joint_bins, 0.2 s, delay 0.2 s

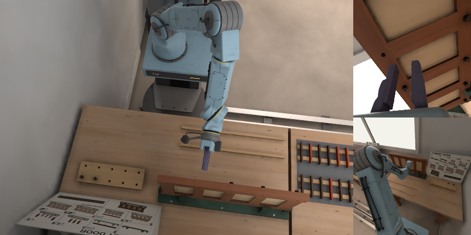R joints -49 42 -25 117 50 -53 -70, 637 215 219, 96 -5 -28, -27 12 -96, 21. Torso joints 591. Base. Camera 940 180 1287, -40 -8 -91, -14 99 -2

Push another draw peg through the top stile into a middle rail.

153 122 136 130 100 157 132 76 128 128 128 128
